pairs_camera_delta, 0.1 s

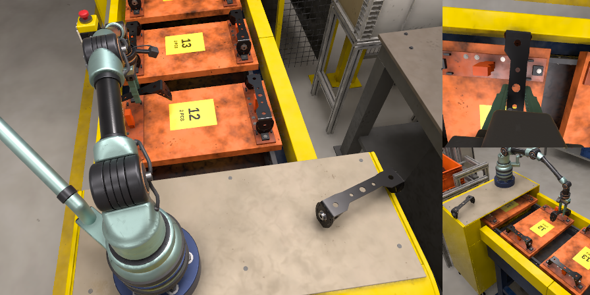R -263 -165 1091, 4 59 81, -11 -80 59, 28. Camera 849, -4 -59 -81

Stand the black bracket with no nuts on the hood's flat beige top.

position x=+1 y=-33 z=-49 rotation rx=+0.1 ry=+0.8 rz=+1.1 grip=-10
